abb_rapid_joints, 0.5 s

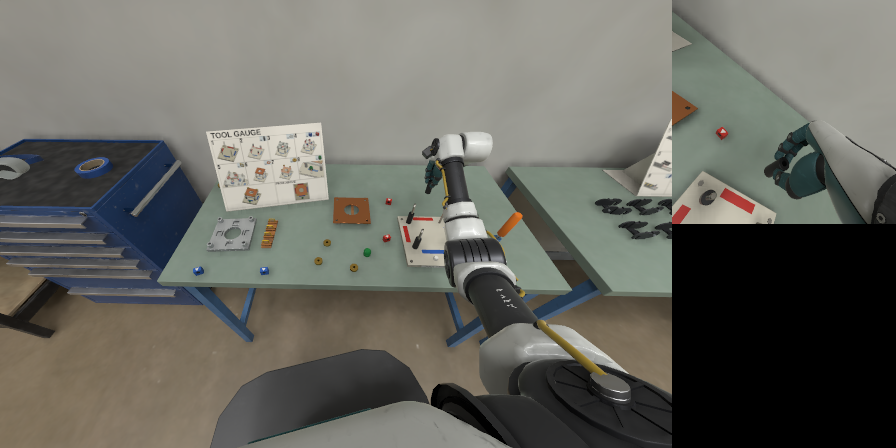R joints 48 27 63 20 -75 0, 621 -482 1004, 0 0 -100, 98 -22 0, 11, tips 15 34 123, 24 60 125, 7 61 125, -10 43 56, -22 42 51. Torso joints 402. Base. Head -12 48. Camera 72 -22 1503, 65 -14 -75, -21 -98 0
MoveAbsJ [47.5,27.4,62.6,20.0,-74.6,-0.5], vmax, fine, tool0;
g_MoveTo 11.3;
Set_thumb [14.7,34.4,123.4];
Set_index [23.8,59.7,125.2];
Set_middle [6.5,61.5,124.8];
Set_ring [-10.0,42.5,56.0];
Set_little [-21.7,41.6,50.9];
Set_torso [402.3];
Set_base [0.0,0.0,0.0];
Set_head [-12.0,48.0];

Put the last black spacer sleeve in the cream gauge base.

MoveAbsJ [47.5,27.5,62.6,20.1,-74.5,-0.5], vmax, fine, tool0;
g_MoveTo 0.0;
Set_thumb [15.9,45.8,119.8];
Set_index [22.5,53.4,123.2];
Set_middle [5.6,57.3,123.4];
Set_ring [-10.5,42.0,56.6];
Set_little [-21.3,41.6,50.8];
Set_base [-17.2,7.3,-3.8];
